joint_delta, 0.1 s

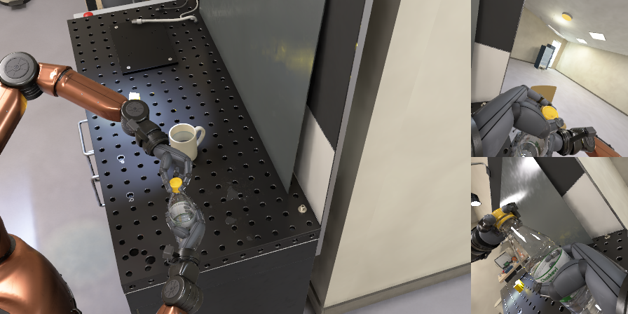R joints 54 109 87 103 -62 27 34, 502 53 176, -30 95 3, 95 30 1, 37, tips 12 14 103, 19 65 104, 4 63 104, -10 64 101. L joints 52 53 70 105 13 25 -10, 503 31 288, -28 -92 -28, -96 29 0, 7, tips 14 -24 104, 14 -48 103, 5 -39 51, -8 -36 47. Torso joints 129. Camera 398 -735 1260, 20 63 -75, 95 -31 0

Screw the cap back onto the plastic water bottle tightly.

R477506524449579582424484t503537487i498477495m500489496r500493499 L450518470404474653501493t503467484i504524486m500501502r500500500
